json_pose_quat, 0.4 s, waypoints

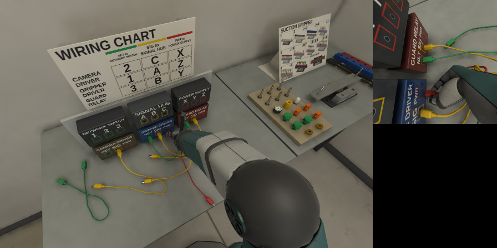R 107 656 49, -42 79 -45, 65 -10 -76, 0, tips 13 38 124, 16 59 125, 7 45 63. Base. Head 63 53. Camera -26 239 692, 28 54 -80, 89 -45 0
{"arm": {"position": [0.107, 0.656, 0.049], "rotation": [0.522, -0.740, -0.424, -0.018], "gripper": 0.000, "thumb": [0.013, 0.038, 0.124], "index": [0.016, 0.059, 0.125], "middle": [0.007, 0.045, 0.063]}, "base": [0.000, 0.000, 0.000], "head": [1.099, 0.921]}

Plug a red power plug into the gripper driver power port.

{"arm": {"position": [0.106, 0.657, 0.049], "rotation": [0.526, -0.748, -0.404, -0.018], "thumb": [0.017, 0.054, 0.118], "index": [0.018, 0.042, 0.119]}, "base": [0.000, 0.000, 0.001]}
